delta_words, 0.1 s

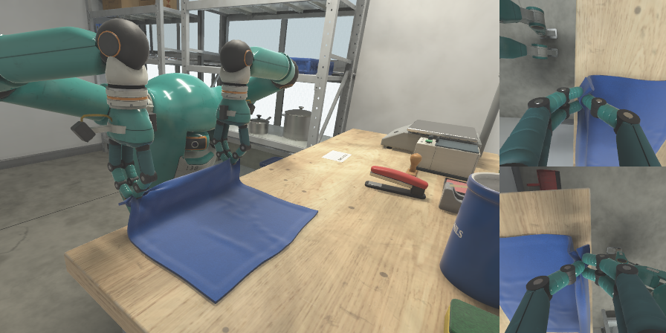R -187 218 441, 0 100 0, -81 0 59, 0, tips 0 -6 142, 12 7 144, -12 5 144. L -32 217 652, 0 100 0, 80 1 -60, 0, tips 0 8 143, 12 -8 145, -12 -7 145. Camera 1191, 2 34 94, 100 -7 0

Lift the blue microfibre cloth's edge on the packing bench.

R right 6 near 5 tipaway 0t500520488i500483491m500485492 L right 6 near 4 tipaway 0t500477486i500518491m500518491
